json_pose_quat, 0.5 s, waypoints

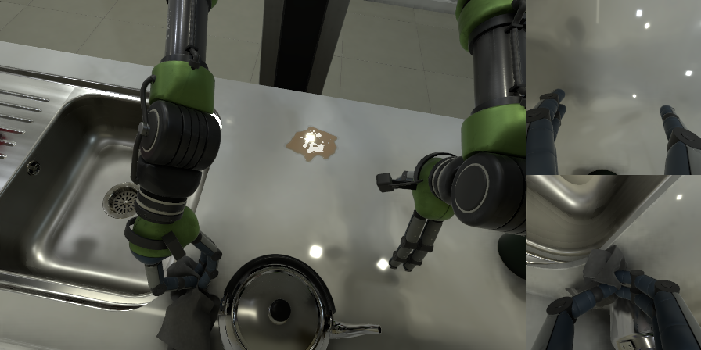R 756 -95 917, 30 33 -89, -74 67 0, 0, tips 0 -4 136, 12 9 141, -12 9 141. L 600 221 944, 0 0 -100, -100 0 0, 126, tips 0 75 145, 12 -74 147, -12 -74 147. Camera 849 -5 1410, -53 -3 -85, -17 98 6
{"right": {"position": [0.756, -0.095, 0.917], "rotation": [0.213, -0.396, 0.889, 0.094], "gripper": 0.000, "thumb": [0.000, -0.004, 0.136], "index": [0.012, 0.009, 0.141], "middle": [-0.012, 0.009, 0.141]}, "left": {"position": [0.600, 0.221, 0.944], "rotation": [0.001, 0.707, -0.707, -0.001], "gripper": 0.126, "thumb": [0.000, 0.075, 0.145], "index": [0.012, -0.074, 0.147], "middle": [-0.012, -0.074, 0.147]}}

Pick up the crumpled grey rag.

{"right": {"position": [0.753, -0.093, 0.918], "rotation": [0.213, -0.396, 0.888, 0.093], "thumb": [0.000, 0.004, 0.135], "index": [0.012, -0.002, 0.140], "middle": [-0.012, -0.002, 0.140]}, "left": {"rotation": [0.000, 0.707, -0.707, 0.000]}}
